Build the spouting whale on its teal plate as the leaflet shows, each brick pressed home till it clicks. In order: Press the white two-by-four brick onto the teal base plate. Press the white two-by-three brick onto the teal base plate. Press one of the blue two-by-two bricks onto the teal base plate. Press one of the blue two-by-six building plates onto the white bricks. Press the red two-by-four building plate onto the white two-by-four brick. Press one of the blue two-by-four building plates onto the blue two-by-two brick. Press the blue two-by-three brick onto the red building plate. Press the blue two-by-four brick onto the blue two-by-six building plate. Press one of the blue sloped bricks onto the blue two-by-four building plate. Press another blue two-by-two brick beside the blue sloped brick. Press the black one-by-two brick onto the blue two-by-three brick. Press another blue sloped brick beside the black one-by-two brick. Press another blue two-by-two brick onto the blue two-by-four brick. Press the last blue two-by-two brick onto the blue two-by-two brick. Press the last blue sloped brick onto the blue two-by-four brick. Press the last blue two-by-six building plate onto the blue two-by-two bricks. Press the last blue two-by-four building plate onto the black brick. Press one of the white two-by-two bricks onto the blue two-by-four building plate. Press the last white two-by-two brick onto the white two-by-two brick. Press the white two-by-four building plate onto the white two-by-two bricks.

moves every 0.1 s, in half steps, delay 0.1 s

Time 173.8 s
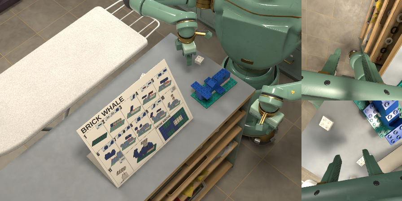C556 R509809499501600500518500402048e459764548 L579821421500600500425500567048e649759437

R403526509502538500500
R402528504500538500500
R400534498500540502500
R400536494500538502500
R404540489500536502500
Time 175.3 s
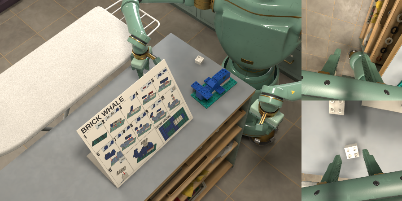C556 R464828498500600500460500409048e456777569 L579821421500600500425500567048e649758437

R498536502
R500528502
R500516500
R500506500
hold
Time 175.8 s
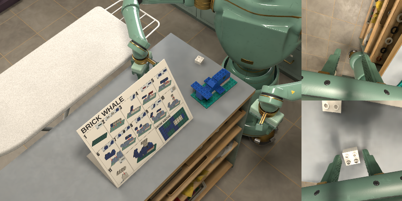C556 R464835498500600500459500409048e456779569 L579821421500600500425500567048e649759437

hold
R502498502500500500460
R500498502500500500460
R500498500500500500460
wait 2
R500500502500500500460
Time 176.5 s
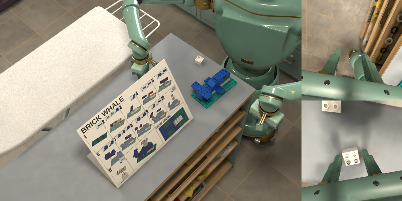C556 R463835498500600500459500409032e456779569 L579821421500600500425500567048e649759437

R500500502500500500490
R502498500500500500490
R502498500500500500490
hold
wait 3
R508482504500496500500
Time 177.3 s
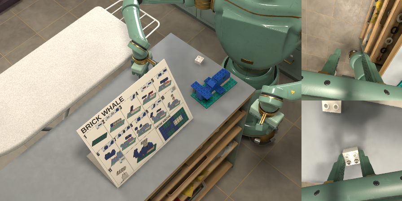C556 R464835498500600500459500409030e456779569 L579821421500600500425500567048e649759437

R522464507500492500500
R549454511500482500500
R573454514500472500500
R589456513500466500500
R596462511502464500500
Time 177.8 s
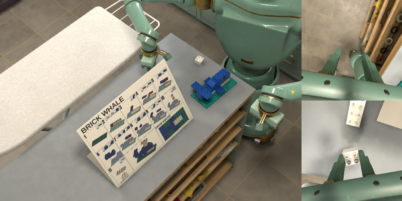C556 R476825500499600499474499403030e456777570 L579821421500600500425500567048e649758437

R598466508502464498500
R596468501502464498500
R592472497500464498500
R595474493500462498500
R593476489500464498500
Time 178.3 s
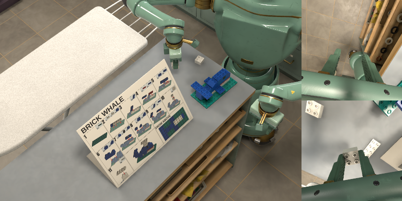C556 R501817500500600500508500400030e457771558 L579821421500600500425500567048e649758437

R593478483500464500500
R593480477500464500500
R592482473500464498500
R590486469500464498500
R588488465500464498500
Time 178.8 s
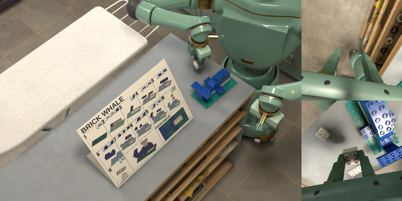C556 R526811494499600500541500409030e464764534 L579821421500600500425500567048e649758437

R582494463500466498500
R574500462500468498500
R558512469498476498500
R535520480498486498500
R517516491
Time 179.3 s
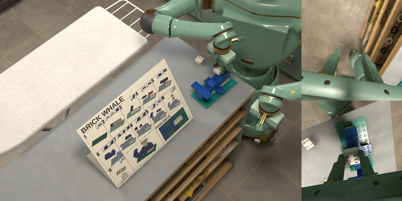C556 R545813485500600500564500424030e479765511 L579821421500600500425500567048e649758437

hold
R500502500
hold
hold
hold
R504502504
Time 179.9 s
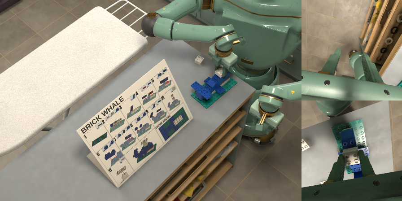C556 R546814484500600500565500424030e479766510 L579821421500600500425500567048e649758437

R506504506498500498500
R504504504
R502504502500500498500
R502506500
R502510500
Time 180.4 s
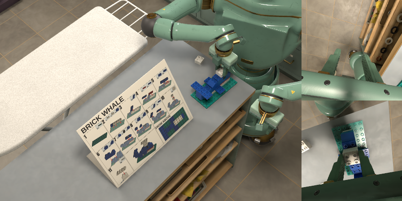C556 R546815485501600500565499424030e479767510 L579821421500600500425500567048e649758437

R502514500
R502518500
R502522500
R502524500
R500524502
hold
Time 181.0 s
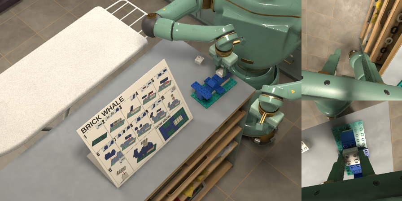C556 R547815485501600499565498424030e479767510 L579821422500600500425500567048e649759437

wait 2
R502514502500498498500
R502504502
R500502502
R498500502500500498500
R498500500
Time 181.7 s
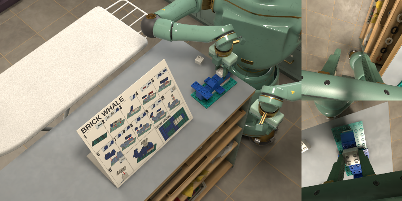C556 R547815485502600499566498424030e478767511 L579821421500600500425500567048e649759437

R498502500
hold
R500504500
R500508500
R500512500
R500516500
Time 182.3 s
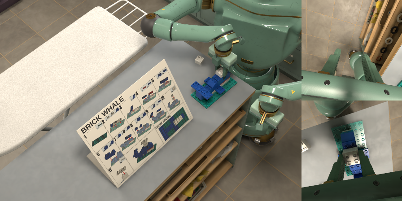C556 R546815485502600499565498424030e478767511 L579821421500600500425500567048e649758437

R500520500
R500522500
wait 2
R500510500
R500500502
R500494502
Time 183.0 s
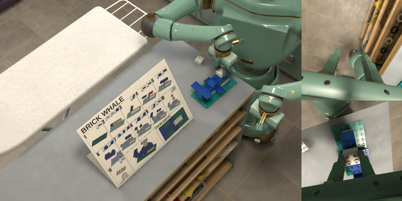C556 R546815485503600499565498424030e478768511 L579821421500600500425500567048e649759437

R500490500
hold
R500496500
hold
hold
R500502502
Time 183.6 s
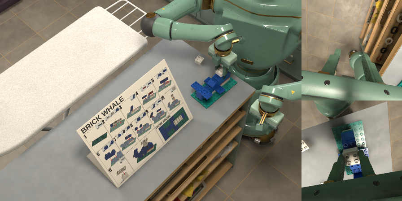C556 R546814485503600499566498424030e478766511 L579821421500600500425500567048e649758437

R500506502
R500510500
R500510500
R502508502
R502510502
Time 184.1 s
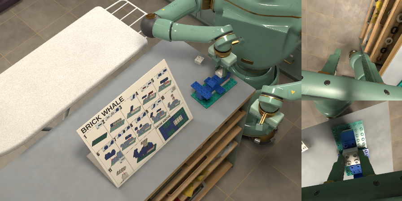C556 R546815485503600499565497424030e478768511 L579821421500600500425500567048e649758437

R502514502
R500514502
R500512502
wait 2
R500506502
R500500502
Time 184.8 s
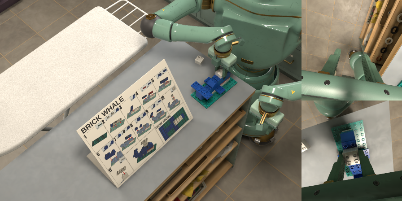C556 R546816485503600499565498424030e478768511 L579821421500600500425500567048e649759437

hold
R500500502500500500517
hold
hold
hold
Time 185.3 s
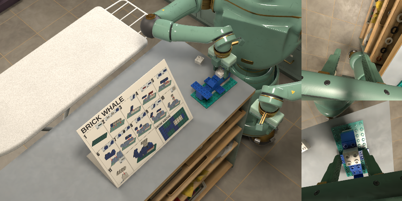C556 R546816485503600500565498424047e478768511 L579821421500600500425500567048e649758437

R502498500
hold
hold
hold
R500480502
R498460504
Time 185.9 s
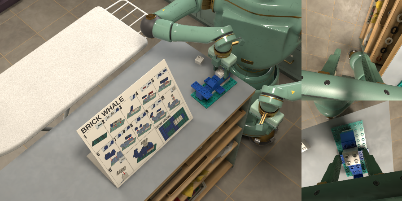C556 R546816485503600500565498424047e478768511 L579821421500600500425500567048e649758437

R493450514502496498500
R486450527506494496500
R475470549508490492500
R464496566513486489500
R458522576515486487500e448544563
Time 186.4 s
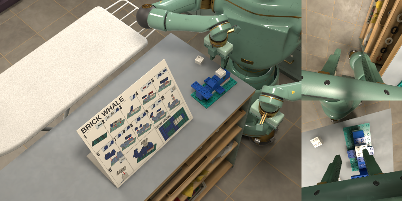C556 R542805493507600504570498428047e474761517 L579821421500600500425500567048e649758437

R458538578517486489500e450556565
R460550576517484489500
R462556572517484489500
R466556564514488493500
R471552554512490495500
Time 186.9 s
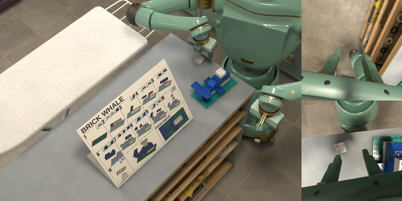C556 R531817512516597519579499438047e462775536 L579821421500600500425500567048e649758437

R480544539508492494500
R489534521
R495518510502498500500
hold
hold
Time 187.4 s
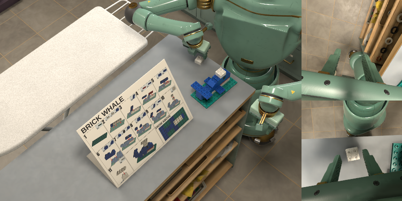C556 R527826519518595525582500442047e458783546 L579821421500600500425500567048e649758437

R500518498
R500536498
R502538498
R502530500
R500516500
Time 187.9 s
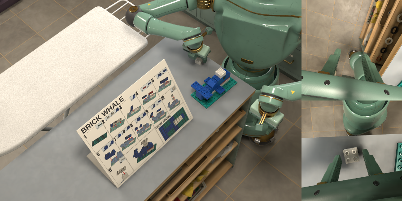C556 R527833519518595525582500442047e459788546 L579821421500600500425500567048e649758437

R500506500
hold
hold
R500500502500500500460
R500500502500500500460
R502498502500500500469
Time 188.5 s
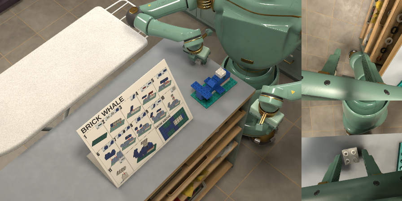C556 R527835519518595525582500442031e459789547 L579821421500600500425500567048e649758437

hold
R500500500
R500500500
hold
hold
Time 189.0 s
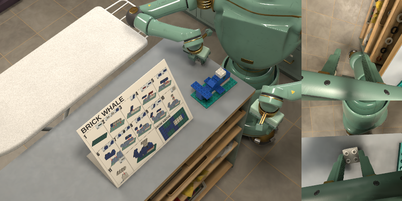C556 R527835519518595525582500442030e459789547 L579821421500600500425500567048e649758437

R504480496500502500500
R509458486500504500500
R518438467500506500500
R529426450500510500500
R536424436500514500500
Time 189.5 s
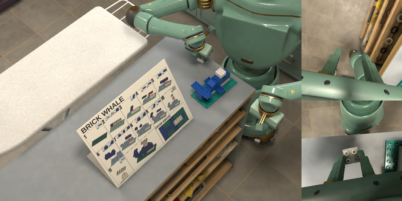C556 R530824514519595524579500439030e460784541 L579821421500600500425500567048e649758437

R540426430500514500500
R542430426500516500500
R544438424500516500500
R544456424500516500500
R540476430498514498500
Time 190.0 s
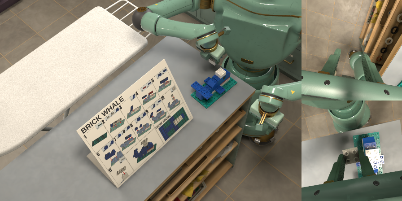C556 R541806494521595523570501429030e469769522 L579821421500600500425500567048e649758437

R527504451498510498500
R513524477498506500500
R505524490498504500500
R502512498
hold
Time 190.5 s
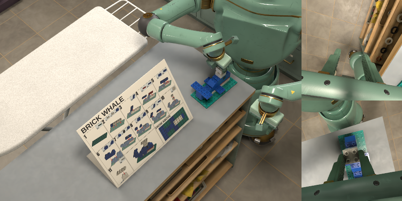C556 R546808485524595520565500424030e475769514 L579821421500600500425500567048e649758437

hold
hold
R498500500
R496502500
hold
R500502502
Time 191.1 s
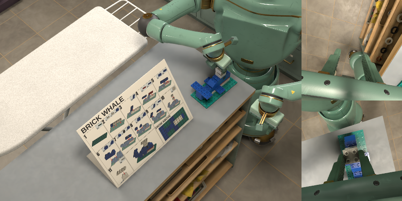C556 R545809484524595520565500424030e475770514 L579821421500600500425500567048e649758437

R502504502
R502508502
R502508502
R502512502
R500516502500498500500
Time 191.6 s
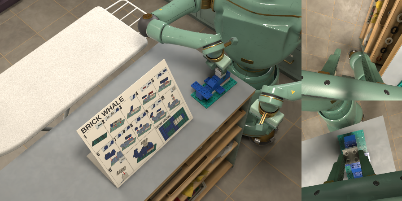C556 R545809484524595520565500424030e475770514 L579821421500600500425500567048e649758437

R500518502
R500518502
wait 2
R500504500
R500500502
hold
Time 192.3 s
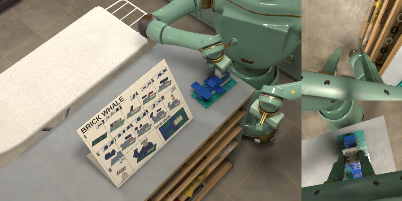C556 R545811484524595521566500425030e475771514 L579821421500600500425500567048e649758437

R500500502500500500518
hold
hold
R500498500
hold
hold
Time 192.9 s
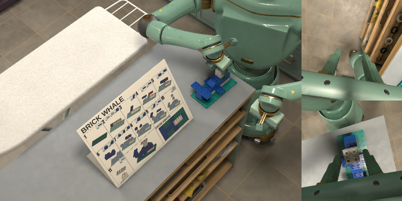C556 R545811484524595521566500425048e475772514 L579821421500600500425500567048e649758437

hold
R500478502
R498456504500504500500
R485450511500514500500
R469458522500528500500
R448476539500546500500
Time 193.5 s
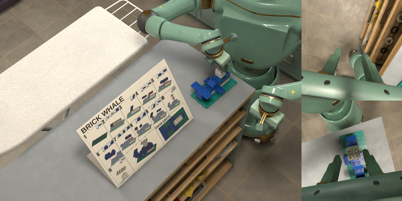C556 R544803485525595519562500422048e474766517 L579821421500600500425500567048e649758437

R433498554500558500500
R428514562500562500500
R426524562502562500500
R425534554502564500500
R424540540502564500500
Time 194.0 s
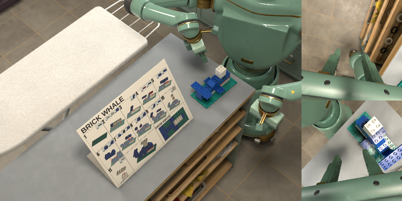C556 R526803499531595504515499401048e459767546 L579821421500600500425500567048e649758437

R421544518502564502500
R420546495502562502500
R422546470500558500500
R427546450500552500500
R437544438500544502500
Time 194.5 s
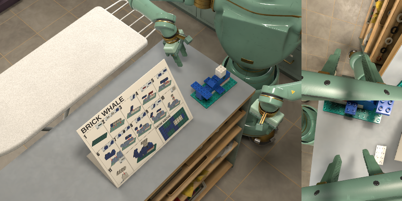C556 R505815501529595486457500410048e456775572 L579821421500600500425500567048e649758437

R450540435500534502500
R465532448500524502500
R478526465500514502500
R491514481498506502500
hold
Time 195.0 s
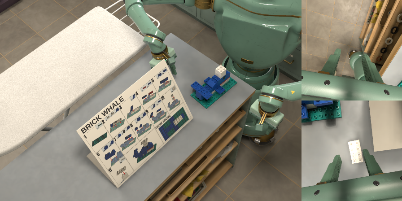C556 R492825487523595480433501426048e456778566 L579821421500600500425500567048e649758437

hold
hold
R500522500
R498544500
R498546500
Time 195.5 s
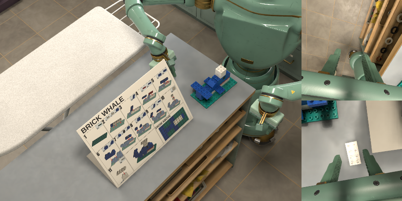C556 R492828486523595479432500426048e456779566 L579821421500600500425500567048e649758437

R498536500
R500520500
R502508500
hold
hold
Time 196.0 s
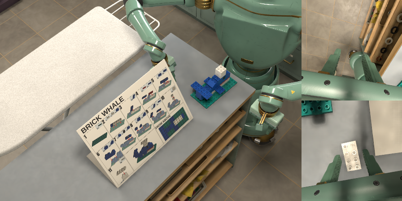C556 R492836486523595479432500426048e456782566 L579821421500600500425500567048e649758437

R500498502500500500460
R500498502500502500460
R500498500500502500460
R502500500500500500490
R502500502500500500490
R500498502500500500490
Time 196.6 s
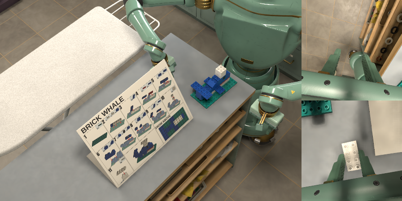C556 R492836486523595479432500427031e456782566 L579821421500600500425500567048e649758437

hold
hold
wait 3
R508482508500494500500
R519462519500488500500
R538448536500474500500
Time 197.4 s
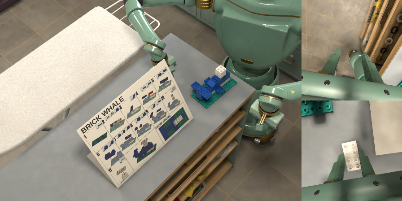C556 R492835487523595479433500426031e456781566 L579821421500600500425500567048e649758437

R559444553500460500500
R573442558500448500500
R581442555502442500500
R586442541502438498500e501470454
R589444527502434498500
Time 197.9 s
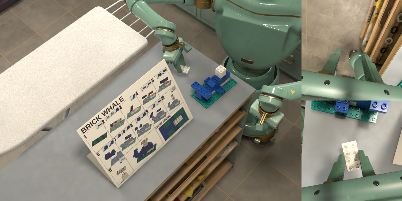C556 R510818500529595490471499404031e456775564 L579821421500600500425500567048e649758437

R590446509502432500500
R589450491502430500500
R584456471502432498500
R581462454500434498500
R571474442500440498500
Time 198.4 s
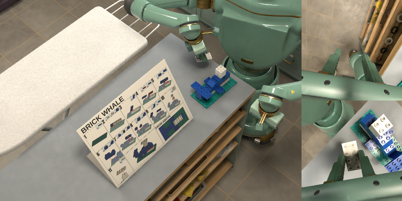C556 R531806499529595509528500404031e461767539 L579821421500600500425500567048e649758437

R562486437500448498500
R545504450498464500500
R526518467498478500500
R509516484498490500500
R502508494
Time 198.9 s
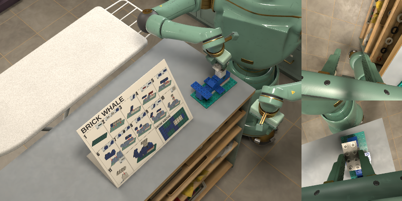C556 R546805485523595521566501425031e476767514 L579821421500600500425500567048e649758437

hold
hold
R500500502
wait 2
R500500502
R498502502
